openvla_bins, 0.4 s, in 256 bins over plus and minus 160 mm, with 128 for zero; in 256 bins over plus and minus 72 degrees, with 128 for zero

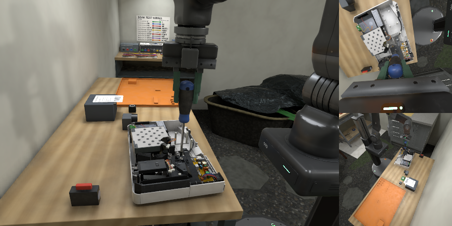R 38 -36 475, -4 91 42, 100 6 -3, 32. Camera 379, 5 -91 -41

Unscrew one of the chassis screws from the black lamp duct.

128 131 130 128 128 128 53
